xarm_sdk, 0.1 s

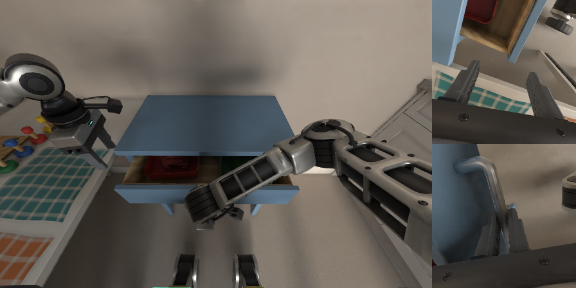R 289 30 47, 28 1 -96, -96 -1 -28, 12. L 363 302 241, 0 0 -100, -98 -18 0, 62. Base. Head 0 48. Camera 118 0 556, 67 0 -74, 1 -100 0
right.set_servo_cartesian([289.1, 30.0, 46.9, -163.8, 0.2, -89.3])
right.set_gripper_position(92)
left.set_servo_cartesian([363.2, 301.7, 240.7, 179.9, 0.0, -79.7])
left.set_gripper_position(482)
base.move(0.0, 0.0, 0.0)
head.move(0.3, 47.9)

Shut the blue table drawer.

right.set_servo_cartesian([339.3, 30.4, 46.3, -154.8, 0.1, -89.8])
right.set_gripper_position(69)
left.set_servo_cartesian([363.6, 301.9, 240.5, 179.8, 0.0, -79.7])
base.move(-0.1, 0.0, 0.0)
head.move(0.4, 47.9)
